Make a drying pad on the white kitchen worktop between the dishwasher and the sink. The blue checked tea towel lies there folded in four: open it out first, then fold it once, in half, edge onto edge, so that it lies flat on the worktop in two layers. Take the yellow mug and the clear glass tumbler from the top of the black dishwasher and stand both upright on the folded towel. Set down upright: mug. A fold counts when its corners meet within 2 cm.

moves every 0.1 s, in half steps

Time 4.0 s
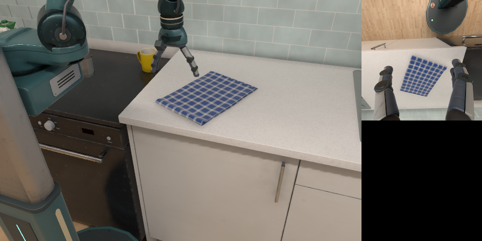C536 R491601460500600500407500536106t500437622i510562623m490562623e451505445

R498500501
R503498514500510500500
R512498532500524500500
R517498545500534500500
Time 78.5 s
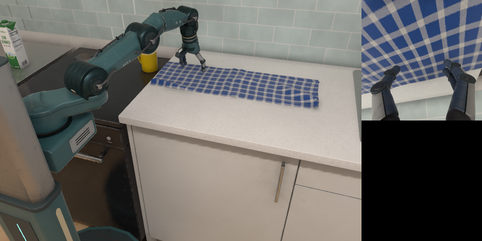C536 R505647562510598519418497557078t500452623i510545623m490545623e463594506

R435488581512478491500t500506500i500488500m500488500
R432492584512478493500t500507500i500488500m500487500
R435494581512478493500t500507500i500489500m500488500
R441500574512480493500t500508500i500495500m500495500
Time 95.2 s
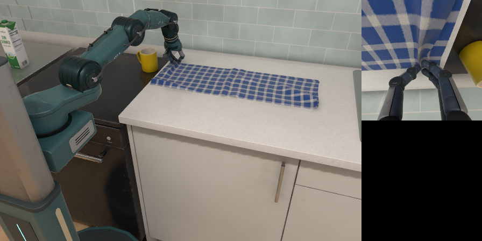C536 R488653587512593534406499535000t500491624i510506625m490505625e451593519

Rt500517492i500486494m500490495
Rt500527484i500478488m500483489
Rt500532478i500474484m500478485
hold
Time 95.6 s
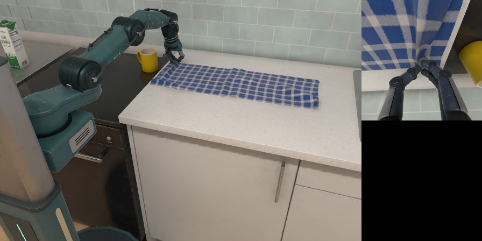C536 R488653587512593534406499535000t500493623i510504624m490505623e451593519

Rm500478487
hold
hold
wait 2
R501484491497504497500
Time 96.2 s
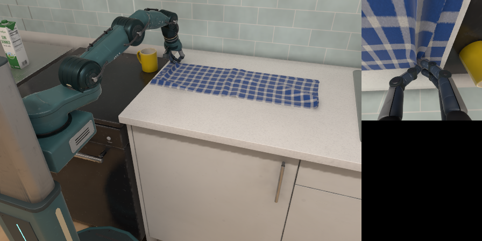C536 R489653587512593533407499536000t500493623i510504624m490505623e451593519

R502466484494508496500
R502454478493510494500
R502450478492512495500
R502466484494508496500
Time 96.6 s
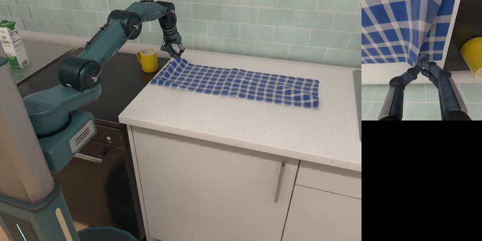C536 R490644583518594528410505542000t500493623i510504624m490505623e449587518

hold
R499498496
hold
hold
R504492477496514506500
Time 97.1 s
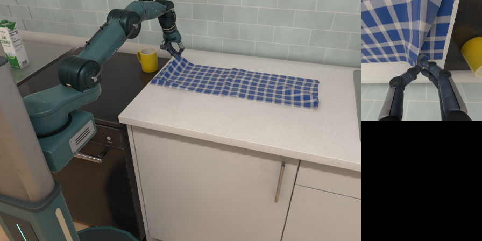C536 R490643583519594527410506543000t500493623i510504624m490505623e448586518

R511486455494528511500
R513482446492534514500
R513482444491534514500
R513482446492534514500
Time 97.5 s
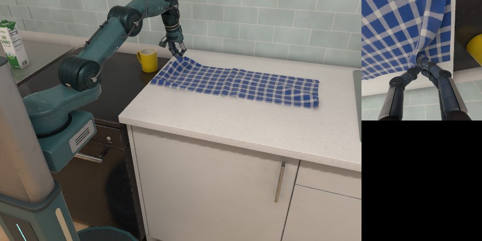C536 R492640573515597518421501562000t500493623i510504624m490505623e450583515

R513482446492534514500
R511484446492534512500
R510484447492534512500
R504486445494534511500t500529480
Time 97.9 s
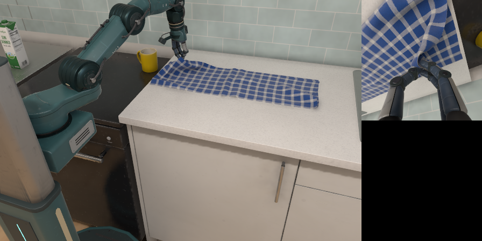C536 R495637562509599509439498579000t500495622i510504624m490502622e453580512

R502488444494534511500
R497488441495534508500
R492490441496536506500
R492490439498536505500
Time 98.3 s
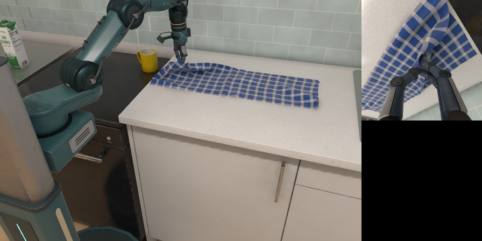C536 R495635550505600504462498592000t500495622i510504624m490502622e453573505

R492492439498536505500
R492492439496536506500
R490492440496538506500t500527481e486472475
R488494440497538503500
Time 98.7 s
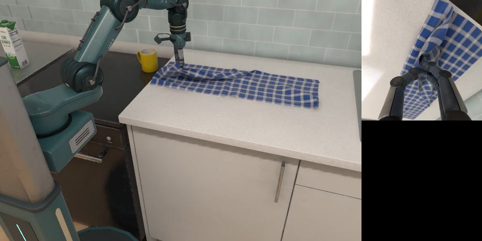C536 R493633537502600501488499599000t500496622i510504624m490501622e450565498

R482498443497536503500
R477504440499536503500
R473510440499538503500
R466514440499538503500
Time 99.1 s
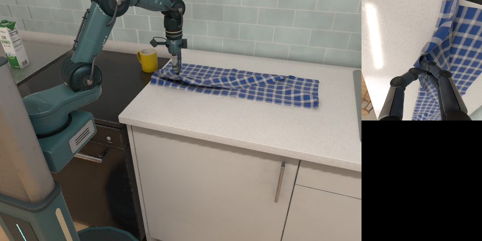C536 R489634524500600500516500599000t500496622i510504624m490501622e445558491

R463518443498536501500
R461520444500536500500
R461520442500538500500
R459520443498538501500
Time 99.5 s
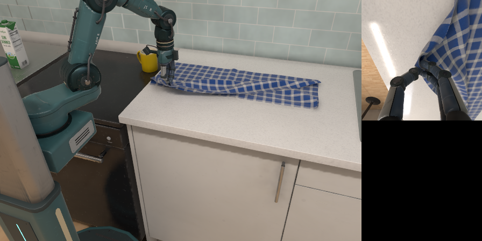C536 R481639512500600500542500591000t500496622i510504624m490501622e439553484

R456520446498536501500
R449522451500536500500
R442524456500536500500
R436524460499536503500
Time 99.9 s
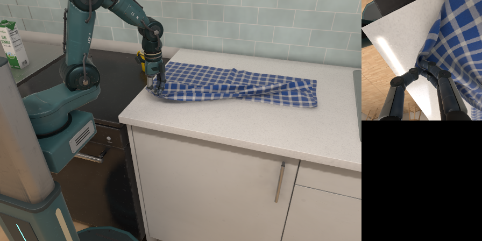C536 R471644502501600500565499576000t500496622i510504624m490502623e431550480

R436524462499536503500
R447520469500530500500
R460516479500522500500
R466514485501516502500e476500511
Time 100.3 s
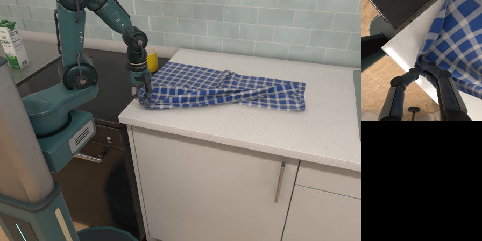C536 R459648496501600500580499560000t500496622i510504624m490501623e424549477

R468514484499516503500e470502527
R464518484498516501500e467504530
R463520486500516500500e471504524
R473514491500510500500e482504513
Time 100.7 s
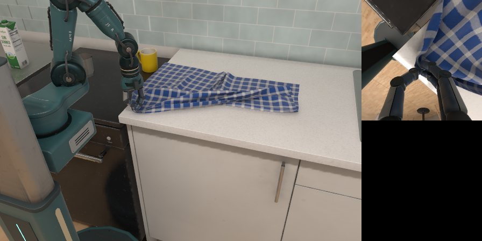C536 R452652493500600500586500550000t500496622i510504624m490501623e418550483

R489504494e491502505
hold
R503500497
hold
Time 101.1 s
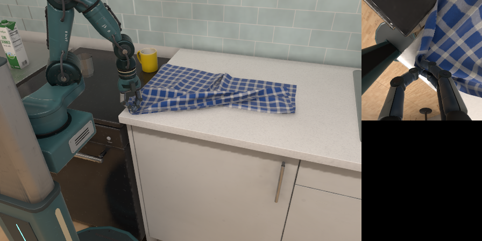C536 R450653493500600500587500549000t500496622i510504624m490501623e417550483

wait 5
Rt500526482i500476486m500482488
Rt500515490i500487492m500492494
Rt500493498i500507498m500511499
Rt500480500i500519499m500520500
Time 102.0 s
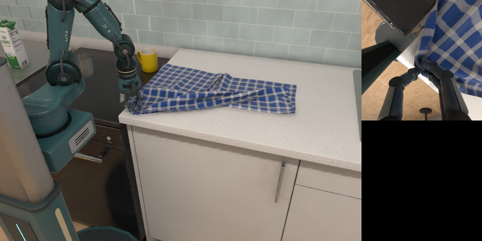C536 R450653493500600500587500549000t500493620i510507622m490506622e417550483

Rt500477501i500521500m500523501
hold
Rt500493500i500507500m500508500
Rt500499500m500502500
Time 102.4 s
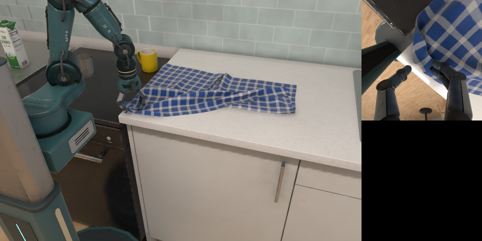C536 R450653493500600500587500549036t500474622i510525623m490525623e417550483

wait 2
R497500499
R491504499
R480508499
R470506501
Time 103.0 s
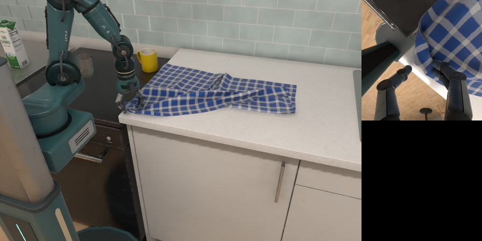C536 R448654493500600500587500549036t500474622i510525623m490525623e416550484

R465500503
R462490502
R462476502
R468452501
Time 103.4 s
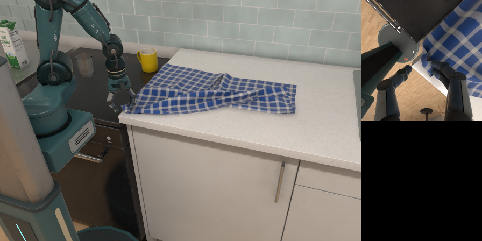C536 R440652494500600500587500549036t500474622i510525623m490525623e406550484

R479436502
R491456499
R499484498
hold
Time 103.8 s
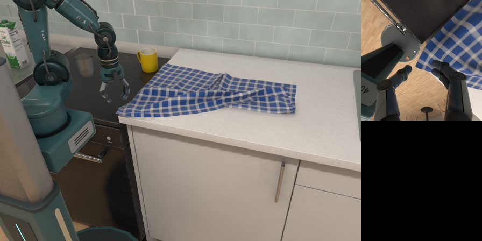C536 R437643494500600500587500549036t500474622i510525623m490525623e396549482

hold
R499500498
hold
hold
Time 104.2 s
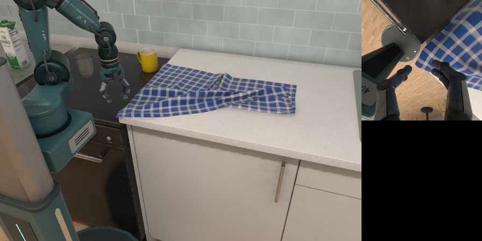C536 R437643494500600500587500549036t500474622i510525623m490525623e396549482

hold
hold
R541482506502506499500t500493500i500506500m500506500
R577464516504512499500t500490500i500510500m500510500
R594468522506520498500
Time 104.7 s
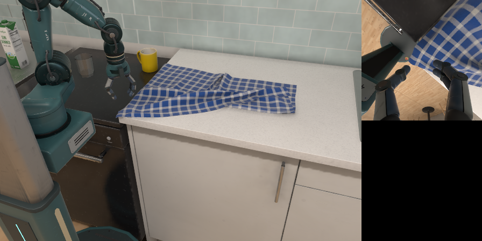C536 R445639496500600501589499545046t500469622i510529623m490529623e400549483

R592482522507528497500
R587492520509534495500m500502500
R581498520510534494500e554514513
R578500519512534493500
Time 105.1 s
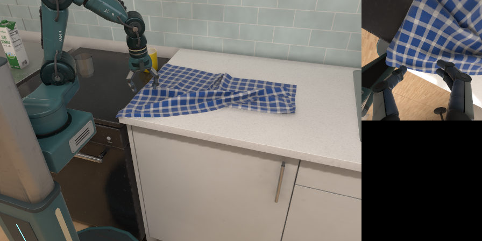C536 R464637501504600506597495524055t500465622i510534623m490534623e414551485

R578500519510536494500
R578500519510536494500
R578502519510536494500
R577500517510534494500
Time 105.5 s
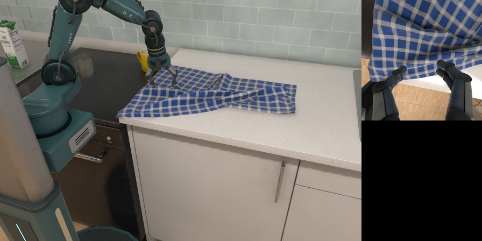C536 R480637506509599511600491497055t500464622i510535623m490534623e426554487

R578500519510534494500
R578500519510536494500
R578500519510536494500
R576500520510534494500
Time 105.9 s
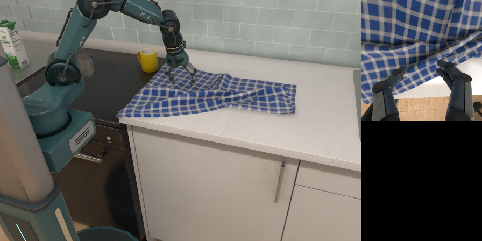C536 R497637510516598515595489471055t500464622i510535623m490534623e437559488

R576500520510534494500
R576500520510536494500
R576500520510536494500
R576500520510534494500
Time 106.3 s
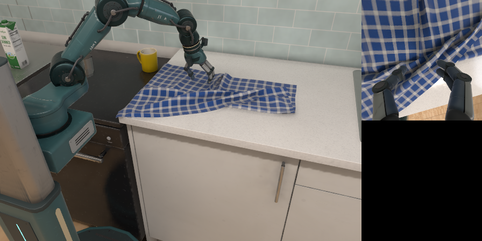C536 R514637515524596516584488446055t500464622i510535623m490534623e448566490

R576500520510534494500
R576500520510534494500
R576500520510536492500
R577500522510536492500
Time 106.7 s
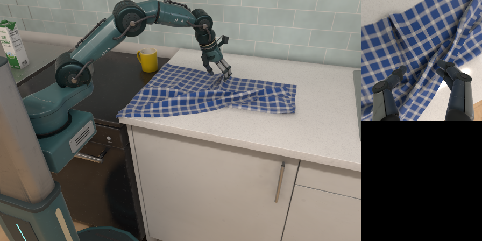C536 R531638520531594516567490426055t500464622i510535623m490534623e459575492

R574504521510534494500
R569520518510532494500
R560534516508526493500
R533542509505516496500
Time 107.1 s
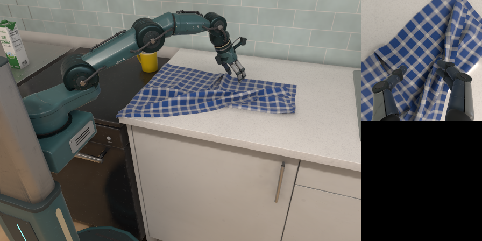C536 R546642524538591514547493412055t500464622i510535623m490534623e471590494

R510540503
R498524501
hold
hold
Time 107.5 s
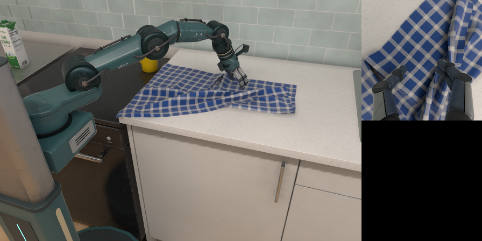C536 R547648525539591513545494411055t500464622i510535623m490534623e472594494

hold
R497516503
R495532510501498497500
R494534513
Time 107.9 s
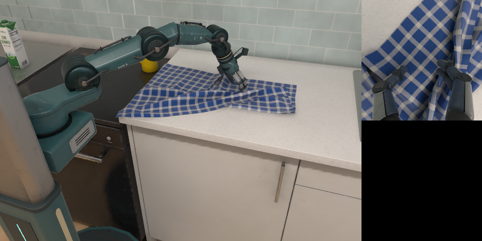C536 R547652526540591514546494411055t500464622i510535623m490534623e472595495

R495526508
R496514506
hold
hold
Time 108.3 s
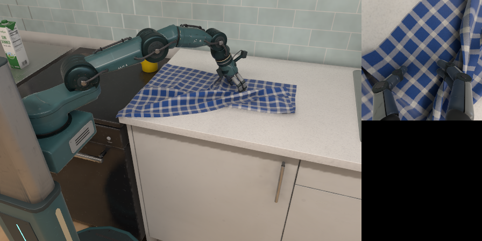C536 R547655527540590514546494411055t500465622i510535623m490535623e472597495

R514502508503498490500
R527504515507498480500t500499501
R538504522509498473500
R543504522510498470500t500499501
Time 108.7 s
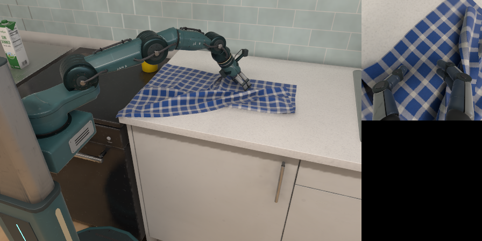C536 R552655530550584519546492412056t500465622i510535623m490535623e472599496

R545506523511498468500
R545506521513498467500
R542506520513496467500
R539506517511496468500
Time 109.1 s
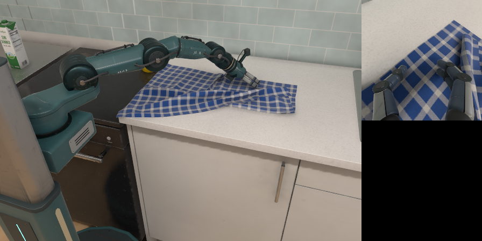C536 R563655536569566529546490412056t500464622i510535623m490535623e472605497

R534506517509498469500
R529506515511498472500
R517504506506498483500
hold
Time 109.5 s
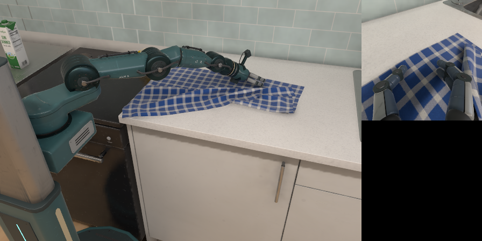C536 R568655539578553534546489412056t500464622i510535623m490535623e473613496

Rt500499500
hold
hold
hold
